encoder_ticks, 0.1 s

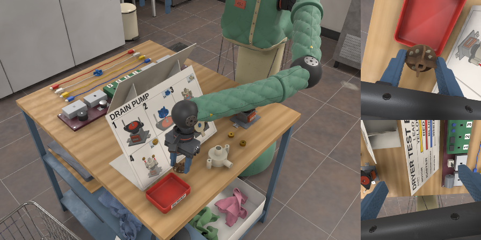R joints 101 34 -70 97 -77 115 -113, 751 -118 468, 0 0 -100, 0 -100 0, 110. L joints 82 25 -79 56 73 -84 29, 1070 217 94, 17 1 -99, -2 -100 -2, 46. Torso joints 697. Base. Camera 1681 645 948, -62 -43 -65, -57 82 0
3197,2438,1255,3151,1169,3353,763,110,2976,2329,1153,2686,2884,1097,2381,46,697,0,0,2048

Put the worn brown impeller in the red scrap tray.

3198,2438,1256,3152,1170,3353,764,110,2980,2280,1157,2579,2885,1128,2256,36,696,0,0,2048
